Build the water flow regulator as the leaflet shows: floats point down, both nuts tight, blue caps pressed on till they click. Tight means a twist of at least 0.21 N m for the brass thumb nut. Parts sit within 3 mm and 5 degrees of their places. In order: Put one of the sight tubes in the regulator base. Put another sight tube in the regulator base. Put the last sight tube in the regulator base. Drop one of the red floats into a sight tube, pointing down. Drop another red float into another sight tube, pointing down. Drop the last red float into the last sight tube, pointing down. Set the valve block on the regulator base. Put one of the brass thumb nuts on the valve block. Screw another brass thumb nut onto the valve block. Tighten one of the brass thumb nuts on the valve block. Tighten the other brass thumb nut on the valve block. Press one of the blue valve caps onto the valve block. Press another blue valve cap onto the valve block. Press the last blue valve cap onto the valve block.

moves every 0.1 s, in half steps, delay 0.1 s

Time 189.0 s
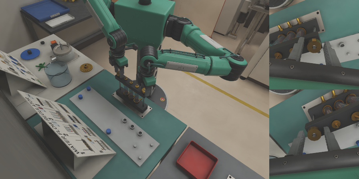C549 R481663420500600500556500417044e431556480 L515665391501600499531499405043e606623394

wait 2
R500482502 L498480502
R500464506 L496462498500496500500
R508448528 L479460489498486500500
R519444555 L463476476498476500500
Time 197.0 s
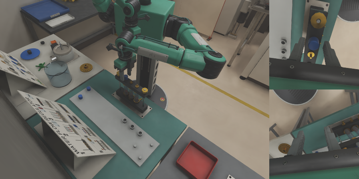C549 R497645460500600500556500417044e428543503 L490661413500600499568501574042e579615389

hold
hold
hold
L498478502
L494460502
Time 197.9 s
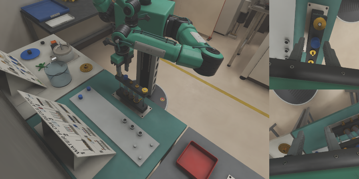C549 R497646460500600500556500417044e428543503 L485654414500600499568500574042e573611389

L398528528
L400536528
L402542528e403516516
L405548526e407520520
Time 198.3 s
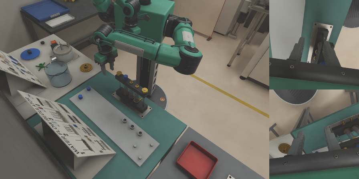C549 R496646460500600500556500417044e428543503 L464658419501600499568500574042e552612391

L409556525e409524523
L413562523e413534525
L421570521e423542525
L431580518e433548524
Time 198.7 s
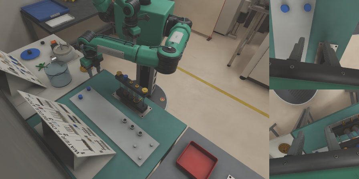C549 R497646460500600500556500417044e429543503 L445670424501600499568500574042e533616396

L447592515e445552521
L461594510
L478578505
L492556502
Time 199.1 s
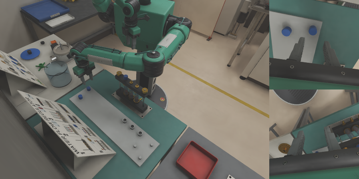C549 R496646460500600500556500417044e428543503 L433688427501600499568500573042e521626400

L500528502
hold
hold
hold
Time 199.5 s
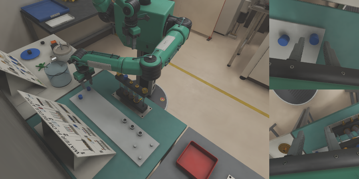C549 R496646460500600500556500417044e428543503 L431696428500600499568501573042e520631401

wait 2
L504498500
hold
L504498500
hold
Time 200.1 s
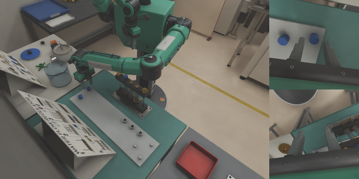C549 R496646460500600500556500417044e428543503 L432696428500600499568501573042e520631400

hold
hold
L502512502
L502524502
L502530502
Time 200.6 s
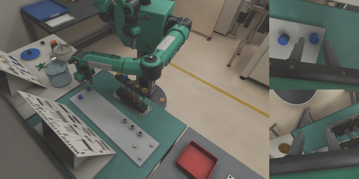C549 R496646460500600500556500417044e428543503 L432697427500600499568501573042e520632400

L500526502
L500516502
hold
hold
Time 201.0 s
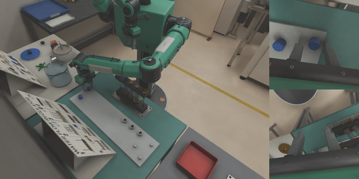C549 R496646460500600500556500417044e428543503 L432702428500600499568501573042e520635401

L502498500498500500460
L502498500498500500460
L502498502500500500460
hold
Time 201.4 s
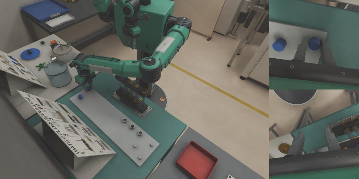C549 R496646460500600500556500417044e428543503 L432702427500600498568501573023e520635401

hold
hold
L502480502e498482500
L504458502e504474498
L512428497e514460493
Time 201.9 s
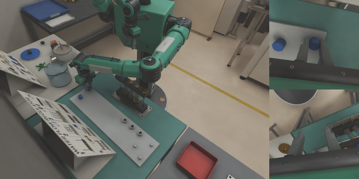C549 R496646460500600500556500417044e428543503 L432701428500600498568501573023e520634401

L526410494
L543404487
L559412484
L571422480
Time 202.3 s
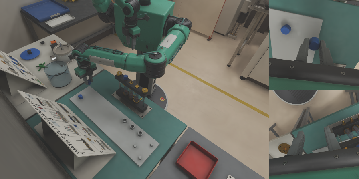C549 R496646461500600500556500417044e428544503 L437684426500600498568501573023e525624398

L579430477e571462476
L583434475e577464477
L587440475e583470479
L591444473e587474483
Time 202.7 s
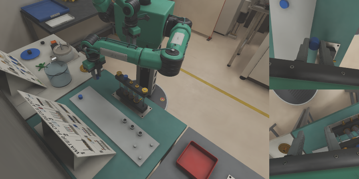C549 R497645460500600500556500417044e428543503 L452669421500600498568501574023e541616393

L591446473
L593450472
L595454472
L596460470
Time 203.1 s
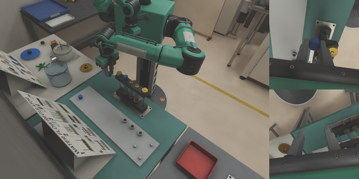C549 R497646460500600500556500417044e428543503 L471658415500600498568501574023e560611390

L594466470e596492502
L591484473
L579504477
L553522485
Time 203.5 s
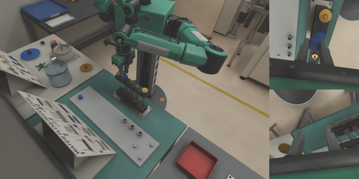C549 R497645460500600500556500417044e428543503 L491652408500600498568501574023e581610390

L526530494
L506522500
hold
hold
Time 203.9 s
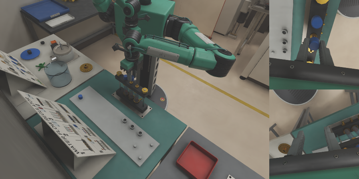C549 R497646460500600500556500417044e428543503 L498657406501600499568500574023e588614390

hold
hold
hold
L498498504
L496498504
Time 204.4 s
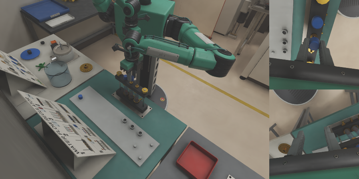C549 R497646460500600500556500417044e428543503 L498657406501600499568501574023e588614390

hold
hold
hold
L500504502
L500508502
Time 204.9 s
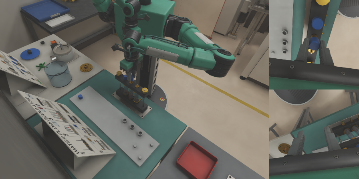C549 R497646460500600500556500417044e428543503 L498657406501600499568501574023e588614390

L500512502
L500512504
L500516504
L498520504
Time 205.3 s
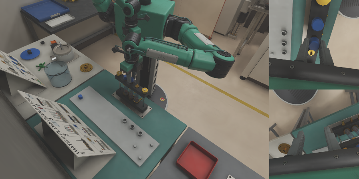C549 R497646460500600500556500417044e428543503 L498660406501600499568501574023e588615390

L498520502
L500514502
hold
hold
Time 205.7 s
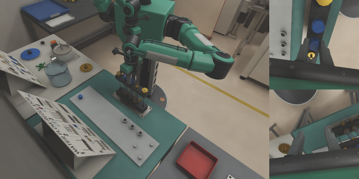C549 R497645461500600499556500417044e428543503 L498662406501600498568501574023e588617390

L500506504
L500500504
L500496504e500490502
L500492504e500490502
hold
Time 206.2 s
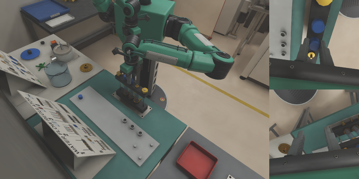C549 R497646460500600500556500417044e428543503 L498662406501600499568500574023e588616390

hold
hold
hold
L500492504500500500519
hold
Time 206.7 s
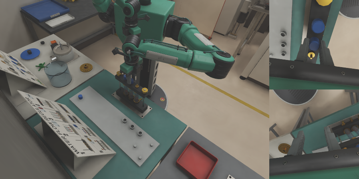C549 R497646460500600500556500417044e428543503 L498662406501600499568501574023e588616390

hold
hold
hold
hold
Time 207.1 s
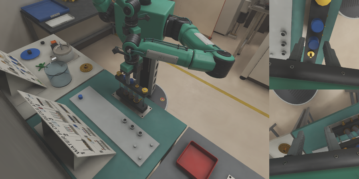C549 R497646460500600500556500417044e428543503 L498661406500600499568501574042e588615390

hold
hold
L498478502
L496458502500498500500
L486448505500492500500
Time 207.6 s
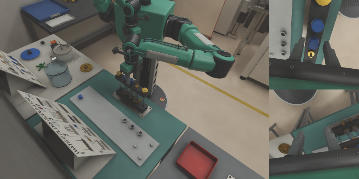C549 R497646460500600500556500417044e428543503 L498660406501600499568500574042e588615390

L468454506500482500500
L438482506500464500500
L410510507500448500500
L398532508500440500500e404496496
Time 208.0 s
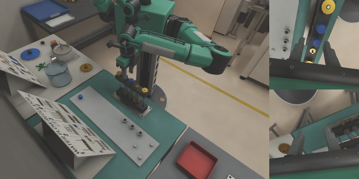C549 R497646460500600500556500417044e428543503 L491652407500600499556501583042e581610390

L398542508498440500500e402496502
L402548510498440500500
L404552510498442500500
L404552508500442502500
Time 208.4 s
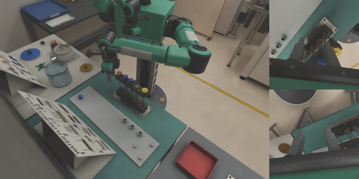C549 R497646460500600500556500417044e428543503 L470660408501600499516501599042e560610390

L404556508500442502500
L406558508498444502500
L406560510498444502500e413528523
L408560508498444502500e410526529
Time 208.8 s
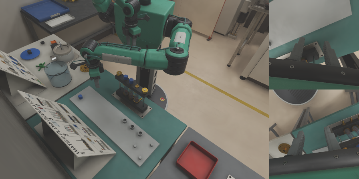C549 R497646460500600500556500417044e428543503 L450672409501600499475502597042e541615393

L410562507500446502500
L414568507500448502500
L422570505498452502500
L444560503498466502500
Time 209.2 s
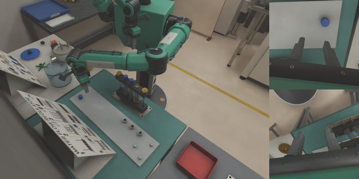C549 R496646460500600500556500417044e429543503 L431685411501600499439502580042e522622400

L468546504498480502500
L488524501
L498508500
hold
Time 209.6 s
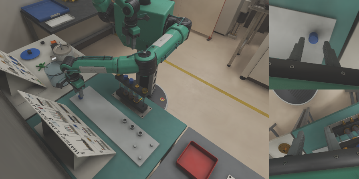C549 R496646460500600500556500417044e429543503 L422695411501600498426502568042e514628404

hold
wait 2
L504498500
hold
hold
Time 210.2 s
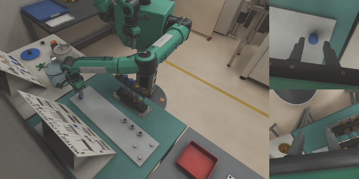C549 R496646460500600500556500417044e428543503 L422696411500600498427502568042e514628404

L504498502
hold
hold
L502510502
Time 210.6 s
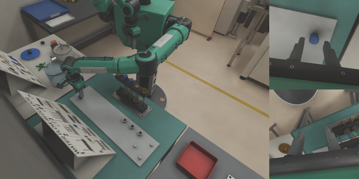C549 R496646460500600500556500417044e428543503 L422696411500600498427502568042e515628404

L502522502e498508502
L502530502
L502526500
L502516502
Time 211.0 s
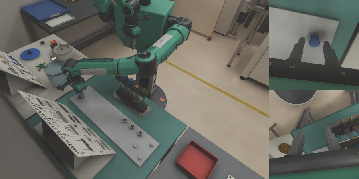C549 R496646460500600500556500417044e428543503 L422700411500600498427502568042e514630404

hold
L502498502500498500500
L502498502500498500460
L502498502500500500460
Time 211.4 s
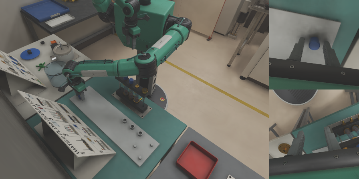C549 R496646460500600500556500417044e428543503 L422702411500600498426502568042e514631404

L502498500500502500471
hold
hold
hold
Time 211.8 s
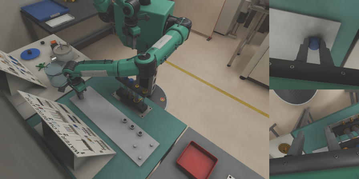C549 R496646460500600500556500417044e428543503 L423702411501600498427502568023e514631404

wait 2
L502480502500498500500
L506458502500496500500
L522432499500490500500
L540416498500480500500e539448480
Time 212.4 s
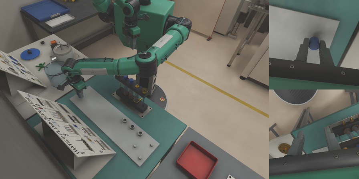C549 R496646460500600500556500417044e428543503 L423697411501600498425502566023e515629404

L560412492500470500500
L572420492502462500500
L582430491502456500500
L586436491500454500500
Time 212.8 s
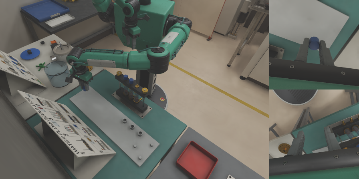C549 R496646461500600500556500417044e428543503 L436680409500600498412501547023e526618398

L589440489500452498500e583458477
L591444488502450498500e587460481
L593446488502450500500e589464485
L594450490500450500500e591468488
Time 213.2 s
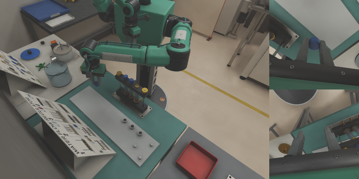C549 R497646460500600500556500417044e428543503 L454668407500600498401501514023e544609393

L595452488500448498500e592470492
L597454488502446498500e592474496
L597458488502446500500e596474502
L598462490500448500500
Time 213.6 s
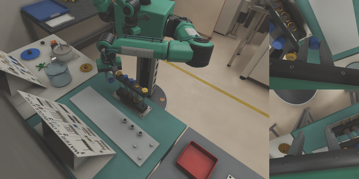C549 R497646460500600500556500417044e428543503 L474658404500600498403500476023e564603391

L599466488500446498500
L599472488502446498500
L593488488502448498500
L584504491500454500500
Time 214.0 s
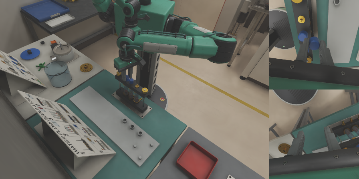C549 R497646460500600500556500417044e428543503 L495652401501600499419500441023e585599394

L558520495500468500500
L528528498500484498500
L508520502e504504500
Le500498500
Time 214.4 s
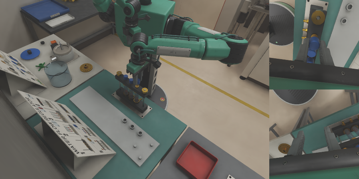C549 R497646460500600500556500417044e428543503 L506656399501600499432500426023e598602396

L498498504
hold
hold
hold
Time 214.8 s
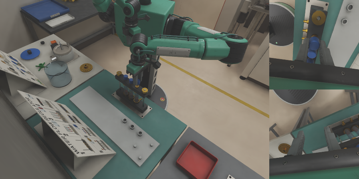C549 R497646460500600500556500417044e428543503 L506657400501600499432500426023e598601396

L496498502
hold
hold
hold
L498504504
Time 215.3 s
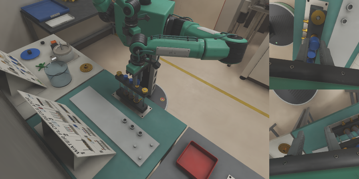C549 R497646460500600500556500417044e428543503 L505657399501600499432500426023e598601396

L498510504
L498514504
L500514502
L500516502
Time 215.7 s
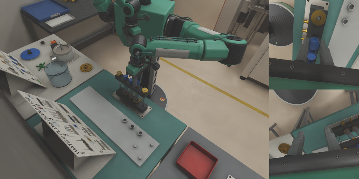C549 R497646460500600500556500417044e428543503 L505659400501600499432500426023e597602395

L500518502
L500518502
L500514504
L500512504
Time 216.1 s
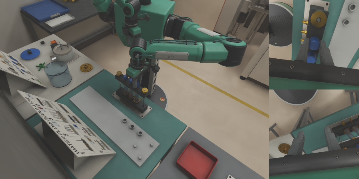C549 R497645460500600500556500417044e428543503 L505662400501600499432500426023e597604395

hold
L500506504
L500502504
L500498504
L500494504
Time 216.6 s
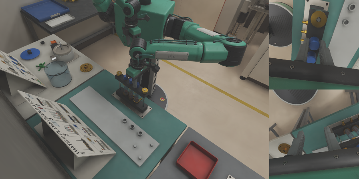C549 R497646460500600500556500417044e428543503 L505662400501600498432500426023e597604395

hold
hold
L500492504500500500519
hold
hold
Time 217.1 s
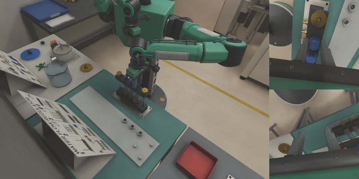C549 R497646460500600500556500417044e428543503 L505661400501600498432499426037e597604395

hold
hold
hold
L500482502
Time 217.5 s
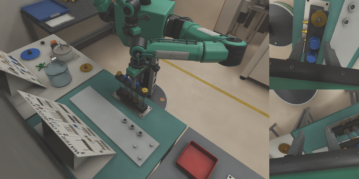C549 R497646460500600500556500417044e428543503 L505661400501600499432500426042e598604395

L504460500
L517434487e517472515
L534420470
L551418457
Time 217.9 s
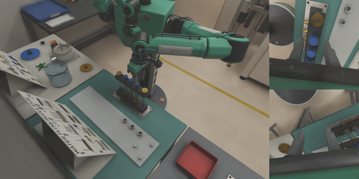C549 R497646460500600500556500417044e428543503 L508652397501600498432500426042e599600396

L559426450
L563434446
L561442448
L546464461
